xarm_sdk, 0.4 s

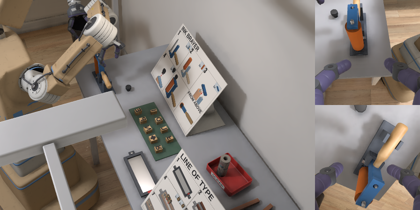R 411 -173 147, 1 3 -100, -99 -12 -1, 62, tips 0 -43 146, 0 36 147. L 415 27 166, -25 -66 -71, -94 35 0, 46, tips 0 32 146, 0 -31 147. Base. Camera -356 -1225 1266, 49 47 -74, 72 -69 4
right.set_servo_cartesian([411.5, -173.1, 147.4, -179.2, 1.9, -83.1])
right.set_gripper_position(416)
right.move_thumb(0.0, -42.7, 146.5)
right.move_index(0.0, 35.5, 146.7)
left.set_servo_cartesian([415.2, 26.5, 166.0, 179.9, -45.0, -110.7])
left.set_gripper_position(310)
left.move_thumb(0.0, 31.6, 145.7)
left.move_index(0.0, -31.0, 146.6)
base.move(0.0, 0.0, 0.0)

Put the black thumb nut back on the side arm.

right.set_servo_cartesian([423.2, -207.9, 127.4, -179.1, 1.1, -65.8])
right.set_gripper_position(321)
right.move_thumb(0.0, -34.2, 146.5)
right.move_index(0.0, 32.3, 146.8)
left.set_servo_cartesian([415.3, 26.7, 165.9, 179.9, -44.9, -110.6])
left.set_gripper_position(311)
left.move_thumb(0.0, 31.4, 145.6)
left.move_index(0.0, -31.4, 146.4)
base.move(0.1, -0.1, 0.0)
